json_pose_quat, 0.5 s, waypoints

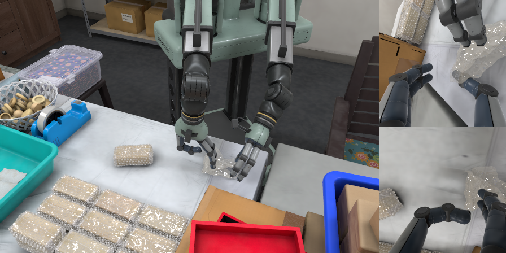R 497 -392 29, -4 -7 -100, 57 82 -8, 32, tips 0 26 101, 12 74 145, -12 76 144. L 608 -294 35, 38 -70 -61, -67 25 -70, 38, tips 0 28 145, 12 -27 147, -12 -28 147. Camera 1092 -623 692, -71 28 -65, 37 93 -1
{"right": {"position": [0.497, -0.392, 0.029], "rotation": [0.010, -0.300, -0.953, 0.039], "gripper": 0.032, "thumb": [0.000, 0.026, 0.101], "index": [0.012, 0.074, 0.145], "middle": [-0.012, 0.076, 0.144]}, "left": {"position": [0.608, -0.294, 0.035], "rotation": [0.001, -0.427, 0.789, -0.441], "gripper": 0.038, "thumb": [0.000, 0.028, 0.145], "index": [0.012, -0.027, 0.147], "middle": [-0.012, -0.028, 0.147]}}

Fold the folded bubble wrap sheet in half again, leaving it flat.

{"right": {"position": [0.494, -0.401, 0.025], "rotation": [0.015, -0.272, -0.961, 0.052], "gripper": 0.017, "thumb": [0.000, 0.027, 0.101], "index": [0.012, 0.069, 0.147], "middle": [-0.012, 0.069, 0.147]}, "left": {"position": [0.607, -0.294, 0.029], "rotation": [0.002, -0.426, 0.791, -0.440], "gripper": 0.052, "thumb": [0.000, 0.041, 0.147], "index": [0.012, -0.028, 0.146], "middle": [-0.012, -0.029, 0.146]}}
